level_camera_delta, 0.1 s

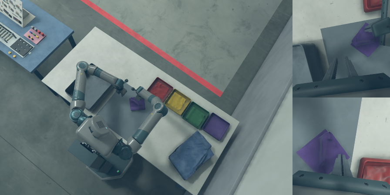R 57 2160 769, 6 100 7, 61 -10 79, 5. L -146 2059 775, 0 100 -1, 79 0 -61, 30. Base. Camera 2976, 5 94 34, 100 -5 0

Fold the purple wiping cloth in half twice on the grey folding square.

R498501499501500499497 L500500500 B500500500
